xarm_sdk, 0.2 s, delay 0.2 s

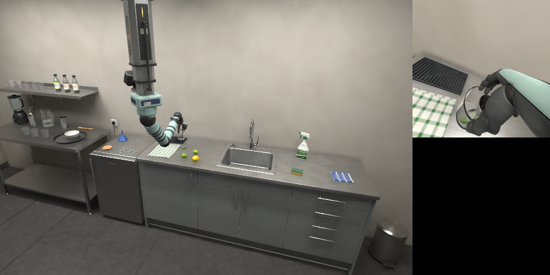R 440 -493 203, 13 7 -99, 48 -88 0, 71, tips 16 4 125, 24 89 126, 5 90 125, -12 43 56, -28 40 51. Base. Camera -1713 597 1172, 77 -50 -40, -54 -84 1
arm.set_servo_cartesian([440.1, -492.8, 203.1, 179.9, -8.5, 28.6])
arm.set_gripper_position(625)
arm.move_thumb(16.0, 4.2, 124.5)
arm.move_index(24.4, 89.3, 125.5)
arm.move_middle(5.0, 90.3, 125.3)
arm.move_ring(-11.8, 43.0, 55.6)
arm.move_little(-27.7, 40.1, 51.1)
base.move(0.0, 0.0, 0.0)

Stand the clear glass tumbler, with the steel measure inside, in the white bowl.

arm.set_servo_cartesian([441.1, -492.3, 204.4, 179.9, -8.5, 28.6])
arm.set_gripper_position(493)
arm.move_thumb(18.8, 35.3, 121.4)
arm.move_index(23.4, 72.8, 124.5)
arm.move_middle(4.0, 74.4, 123.2)
arm.move_ring(-11.7, 43.1, 55.6)
arm.move_little(-27.5, 40.2, 51.1)
base.move(111.4, -69.6, 13.1)
